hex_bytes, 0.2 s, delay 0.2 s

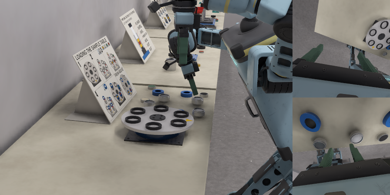R 214 602 1967, 34 94 -1, 2 1 100, 52. L 105 304 1334, 0 100 0, 2 0 100, 110. Base. Camera 688, 1 31 95, 100 -2 0

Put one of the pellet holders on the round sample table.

7DC8FD8988008008005E6800800800800800800000800800800
